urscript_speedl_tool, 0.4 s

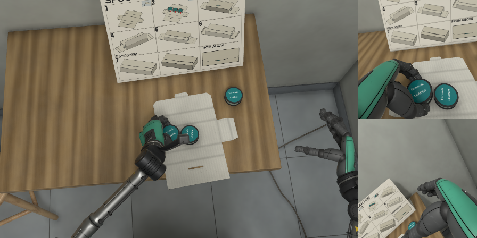R 334 989 332, -76 26 60, 60 -5 79, 96, tips 15 -12 123, 21 106 124, 4 106 125, -13 107 122, -28 104 102. L -28 1179 388, 40 90 20, 44 0 -90, 52, tips 15 -12 124, 24 -78 125, 6 -79 125, -10 -42 56, -22 -42 51. Base. Camera 1241, 0 94 35, 100 0 0

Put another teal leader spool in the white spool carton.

speedl(in_tool([0.000, 0.000, 0.000, 0.00, 0.00, 0.00]), a=5) # right
rq_move(0) # right
set_thumb([0.000, 0.000, 0.000]) # right
set_index([0.000, 0.000, 0.000]) # right
set_middle([0.000, 0.000, 0.000]) # right
set_ring([0.000, 0.000, 0.000]) # right
set_little([0.000, 0.000, 0.000]) # right
speedl(in_tool([-0.007, 0.001, 0.014, 0.01, 0.00, 0.00]), a=5) # left
rq_move(157) # left
set_thumb([0.000, 0.000, 0.000]) # left
set_index([0.000, 0.000, 0.000]) # left
set_middle([0.000, 0.000, 0.000]) # left
set_ring([0.000, 0.000, 0.000]) # left
set_little([0.000, 0.000, 0.000]) # left
set_base([0.000, 0.000, 0.000])
